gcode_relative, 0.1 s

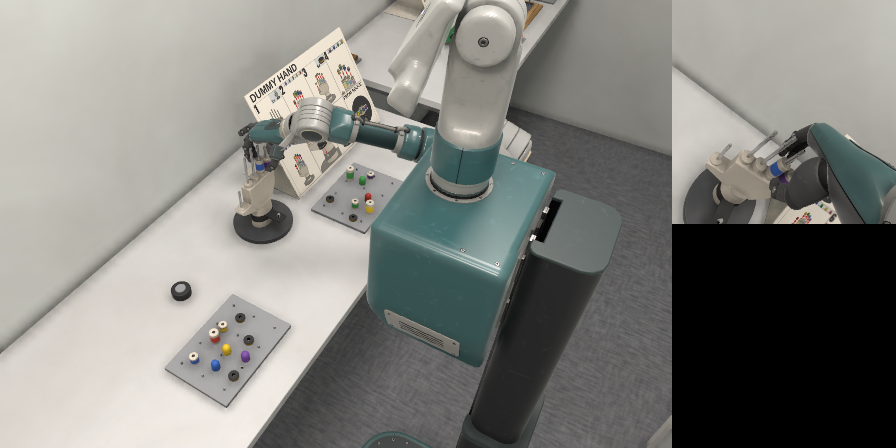R 582 -285 955, 21 -6 -98, 98 -2 21, 33, tips 16 28 124, 21 77 126, 4 76 126, -16 134 108, -36 121 89. Base. Camera -84 523 1809, 35 -60 -71, -86 -50 0

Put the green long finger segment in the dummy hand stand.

G91 G1 X0.5 Y-0.9 Z2.0 A0.0 B0.0 C0.0 S37.8
M100 (index) -0.1 -1.7 -0.8
